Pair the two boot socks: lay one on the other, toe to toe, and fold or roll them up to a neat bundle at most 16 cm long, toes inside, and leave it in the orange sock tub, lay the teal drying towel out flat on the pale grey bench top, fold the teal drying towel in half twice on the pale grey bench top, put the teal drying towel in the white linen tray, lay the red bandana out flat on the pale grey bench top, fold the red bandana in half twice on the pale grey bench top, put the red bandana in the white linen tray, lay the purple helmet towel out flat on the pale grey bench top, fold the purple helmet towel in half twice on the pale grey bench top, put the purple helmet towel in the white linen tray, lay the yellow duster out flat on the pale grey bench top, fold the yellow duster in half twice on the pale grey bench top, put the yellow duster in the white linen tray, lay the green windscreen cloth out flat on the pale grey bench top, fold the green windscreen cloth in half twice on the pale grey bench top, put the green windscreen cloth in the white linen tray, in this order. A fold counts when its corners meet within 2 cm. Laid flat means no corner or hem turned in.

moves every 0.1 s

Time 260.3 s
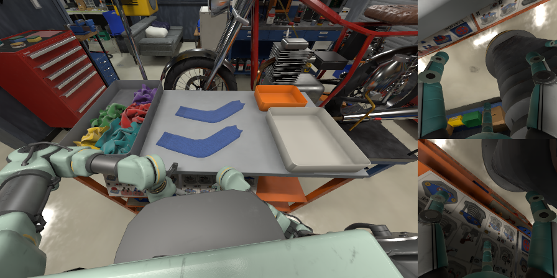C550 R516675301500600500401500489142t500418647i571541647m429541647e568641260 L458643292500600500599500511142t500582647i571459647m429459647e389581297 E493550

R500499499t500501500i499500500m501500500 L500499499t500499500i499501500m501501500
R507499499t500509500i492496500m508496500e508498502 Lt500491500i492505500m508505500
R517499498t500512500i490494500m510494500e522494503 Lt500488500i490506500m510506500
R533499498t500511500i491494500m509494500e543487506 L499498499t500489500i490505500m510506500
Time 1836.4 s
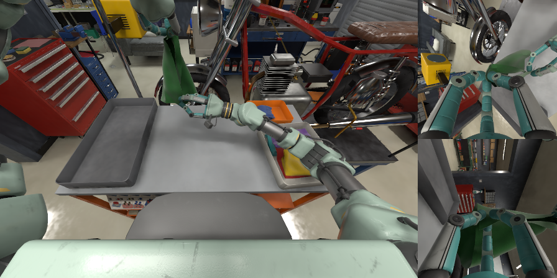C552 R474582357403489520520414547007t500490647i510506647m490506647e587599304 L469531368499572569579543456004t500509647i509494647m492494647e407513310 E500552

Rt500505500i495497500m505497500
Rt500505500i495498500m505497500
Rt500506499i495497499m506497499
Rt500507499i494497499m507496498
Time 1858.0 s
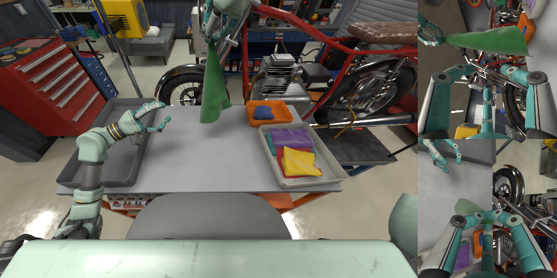C552 R499533363463582543544475586000t500493646i507502646m492506647e578490297 L455586351584490554534586463056t500536646i531482647m469482646e400629259 E500552

R501498499506483490500
R501499499506483490500
R501499499505483490500
R501499499505483490500
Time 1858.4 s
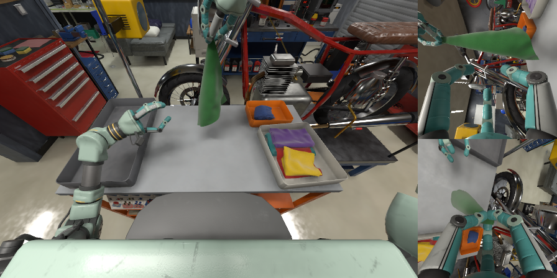C552 R499533363464584541523466591000t500493646i507502646m492506647e577492299 L455586351584490554534586463056t500536646i531482647m469482646e400629259 E500552

R500498499505483490500
R500499498505483490500
R500498498506483490500
R501498498506483490500
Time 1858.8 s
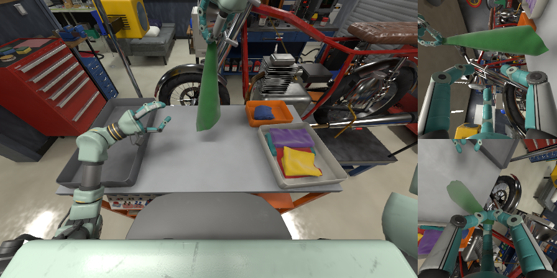C552 R499533363466586539501459591000t500493646i507502646m492506647e576494301 L455586351584490554534586463056t500536646i531482647m469482646e400629259 E500552

R501498498506482491500
R501499498506482491500e497505505
R501499498506482492500
R501499498506482492500
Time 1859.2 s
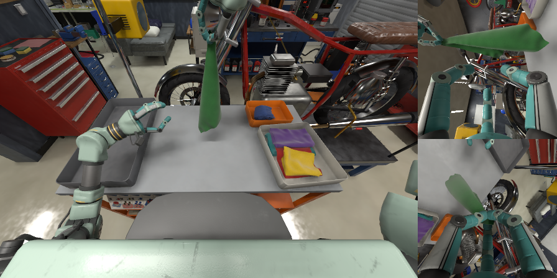C552 R499533363467587538479454586000t500493646i507502646m491506647e575495302 L455586351584490554534586463056t500536646i531482647m469482646e400629259 E500552

R501498498506482492500
R501499499506482492500
R502499499506482492500
R501499498506482492500
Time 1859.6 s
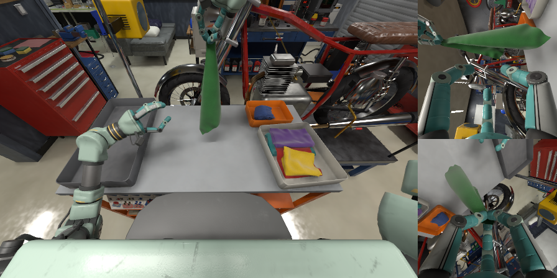C552 R499533363468587537458452577000t500493646i507502646m491506647e575497304 L455586351584490554534586463056t500536646i531482647m469482646e400629259 E500552

R502498498506482492500
R501498498506482492500
R501499498506482492500
R501499498506482492500
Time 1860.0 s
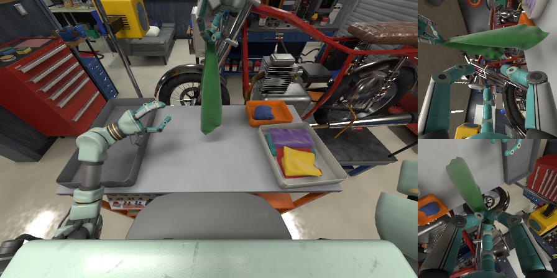C552 R499533363468588536439452563000t500493646i507502646m491506647e575499306 L455586351584490554534586463056t500536646i531482647m469482646e400629259 E500552

R501499498506482492500
R501499499506483492500
R501499499505485493500
R501499499504489495500
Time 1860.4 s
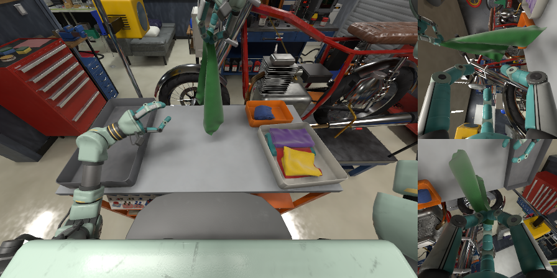C552 R499533363469588536424454546000t500493646i507502646m491506647e574501307 L455586351584490554534586463056t500536646i531482647m469482646e400629259 E500552

R501498499502493497500
hold
hold
hold
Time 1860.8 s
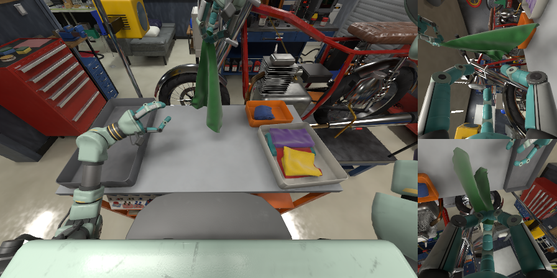C552 R499533364469588535420456541000t500493646i507502646m491506647e574501307 L455586350584490554534586463056t500536646i531482647m469482646e400629259 E500552

hold
R502499498502497499500
R502499498503493498500
R503499498504489496500
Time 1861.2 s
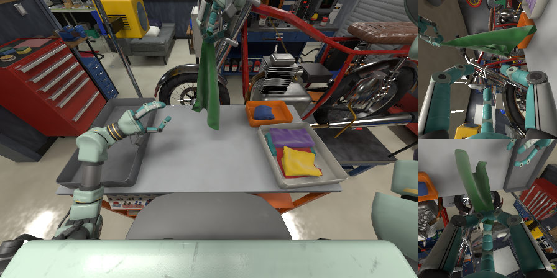C552 R499533363469588536419456538000t500493646i507502646m491506647e575502308 L455586351584490554535586463056t500536646i531482647m469482646e400629259 E500552

R504499499505485494500
R504499499506483493500
R504498498507482493500
R503498498507482493500
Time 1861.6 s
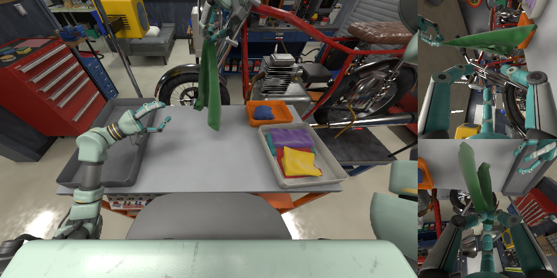C552 R500533364469588536411460520000t500493646i507502646m491505647e575504309 L455586351584490554534586463056t500536646i531482647m469482646e400629258 E500552

R503499498506482493500
R502499498506482493500
R502499499506482492500
R501498499507482492500
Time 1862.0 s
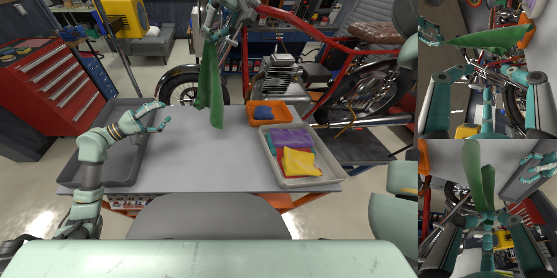C552 R500533364469588535406467499000t500493646i507502646m491505647e575506310 L455586350584490554534586463056t500536646i531482647m469482646e400629259 E500552

R501499499507482493500
R501499499507482493500
R501499498506482493500
R502498498506482493500m505497497
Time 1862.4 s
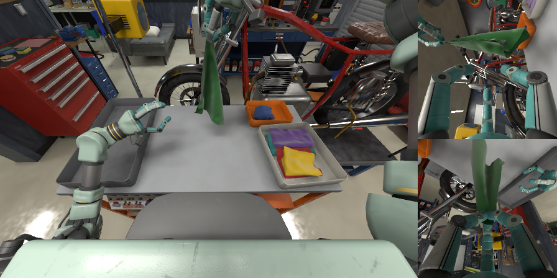C552 R500533364469588536406476477000t500493646i507502646m491505647e575508311 L455586350584490554534586463056t500536646i531482647m469482646e400629258 E500552

R501498498506482493500
R501499498506482493500
R501499499507482493500
R501499499506485494500
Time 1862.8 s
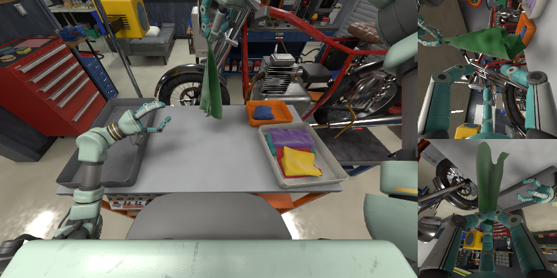C552 R500533364469588535411486457000t500493646i507502646m491506647e575510312 L455586350584490554534586463056t500536646i531482647m469482646e400629258 E500552

R501499499504488495500
hold
hold
hold
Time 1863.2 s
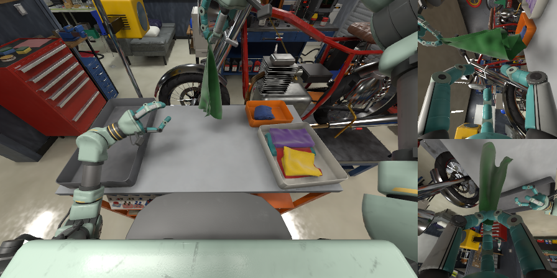C552 R500533364469588535415491448000t500493646i507502646m491506647e574511313 L455586350584490554534586463056t500536646i531482647m469482646e400629258 E500552

R501498498501500500500
hold
hold
hold
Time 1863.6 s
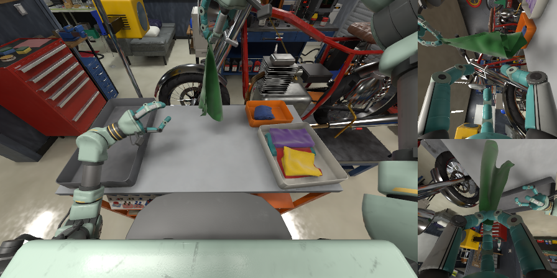C552 R500533364469588535415491448000t500493646i507502646m491506647e574511313 L455586350584490554534586463056t500536646i531482647m469482646e400629258 E500552

hold
hold
hold
hold
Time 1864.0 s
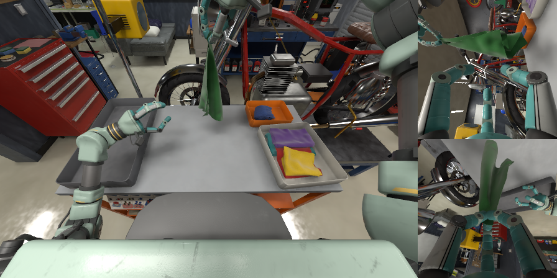C552 R500533364469588536415492448000t500493646i507502646m491506647e574511313 L455586350584490554534586463056t500536646i531482647m469482646e400629258 E500552

hold
hold
hold
hold
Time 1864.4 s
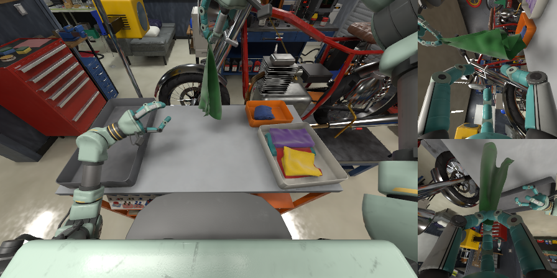C552 R500533364469588536415491448000t500493646i507502646m491506647e574511313 L455586350584490554535586463056t500536646i531482647m469482646e400629258 E500552

hold
hold
hold
hold
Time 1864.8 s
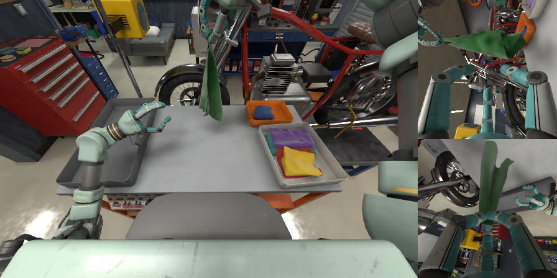C552 R500533364469588536415491448000t500493646i507502646m491506647e574511313 L455586350584490554534586463056t500536646i531482647m469482646e400629258 E500552

hold
hold
hold
R501497498 L506498498501500499500t500495500i495503499m504502500
R501495498 L511499497501501498500t500488500i490506499m510506500
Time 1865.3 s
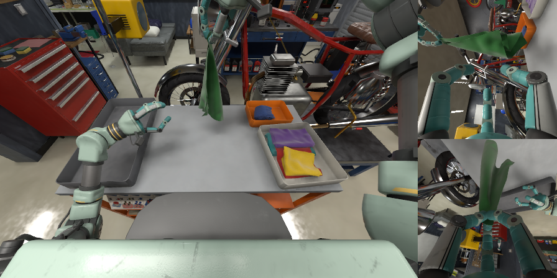C552 R500533364469588536415491448000t500493646i507502646m491506647e574511313 L455586350583489554535586463054t500535646i530482647m469483646e400629258 E500552

R501492498 L520499496502501497500t500494500i496502500m505502500e521510503
R501490498 L526500495503502496500t500496499i493504498m507504498
R501488498 L530501494503502495500t500497500i498501500m502501500
R501487498 L530502494503502495500t500496499i495503499m505503499
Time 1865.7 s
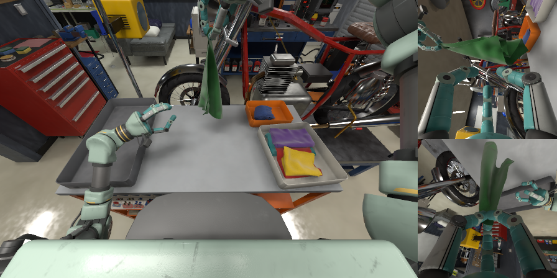C552 R500530364469588536415492448000t500493646i507502646m491506647e574509312 L462586349584484552538586465037t500527646i522487646m477487646e408633259 E500552

R501487498 L530501495503502495500t500490497i489506496m511506496
R501487498 L530500495503502495500t500499500i499501500m501501500
R501487498 L530499495503502494500t500495499i494504498m506504498
R501487499 L529500495503502494500t500504502i504498503m495497503
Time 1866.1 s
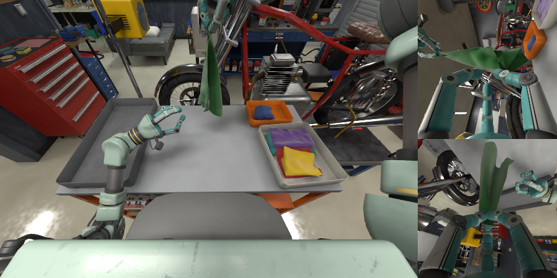C552 R500526364469588536415492447000t500493646i507502646m491506647e572507311 L472587348584478550542584467025t500522645i517490644m482490644e416636258 E500552

R501487499 L529500495504502495500i504498502e534509500
R501487499 L529500494504502495500
R500489499 L525499495503502496500
R500492499 L519499495502501497500
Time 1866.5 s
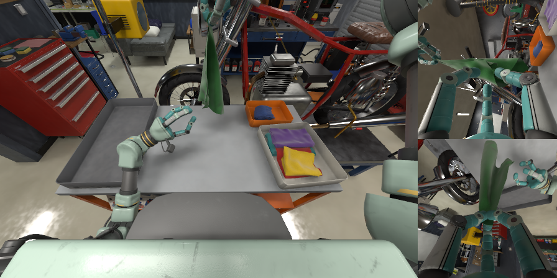C552 R500523364469588535415491448000t500493646i507502646m491506647e570505311 L481587347583471547546583469032t500524646i521488646m479488647e427639257 E500552

R500495499 L511499497501501498500
hold
hold
hold
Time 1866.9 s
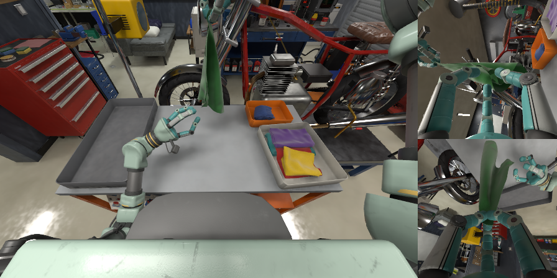C552 R500522364469588536415491448000t500493646i507502646m491506647e570504310 L483587346583469546548582470033t500524646i521488646m479488647e429640257 E500552

hold
hold
hold
hold
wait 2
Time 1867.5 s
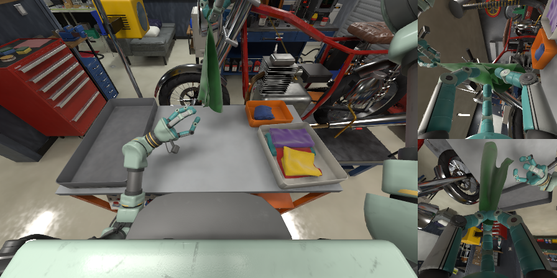C552 R500522364469588536415491448000t500493646i507502646m491506647e570504310 L483587346583469546548582469033t500524646i521488646m479488647e429640257 E500552

hold
hold
hold
hold
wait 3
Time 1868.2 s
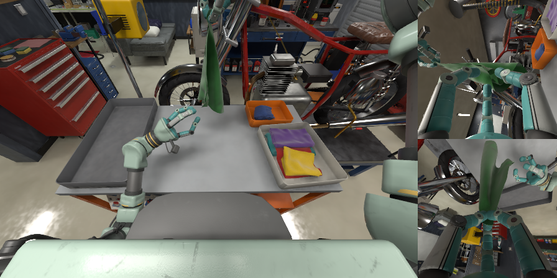C552 R500522364469588536415491448000t500493646i507502646m491506647e570504310 L483587346583469546548582469033t500524646i521488646m479488647e429640257 E500552

L502499501t500499500i498501500m502501500
L505498503500501500500t500494498i492504497m508505497
L508498506500502500500t500498500i496502499m504502499
L510498507500503500500t500492497i490506495m510506495
